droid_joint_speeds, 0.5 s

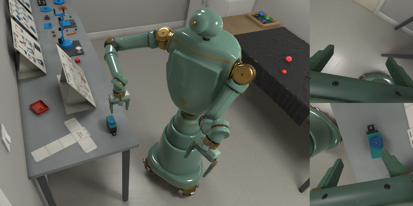R joints 66 59 -78 115 102 -102 27, 402 -275 174, 1 0 -100, 86 -51 1, 80. L joints 34 -11 19 116 65 -159 36, 504 272 263, 46 -12 -88, -25 -97 0, 110. Torso joints 383. Base. Camera 1190 431 1280, -61 -37 -70, -58 81 9

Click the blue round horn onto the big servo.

[0.00, 0.00, 0.00, 0.02, 0.00, 0.00, 0.02, 0.27, 0.00, 0.00, 0.00, 0.00, 0.00, 0.00, 0.00, 0.00, 0.000, 0.000, 0.000, 0.000]
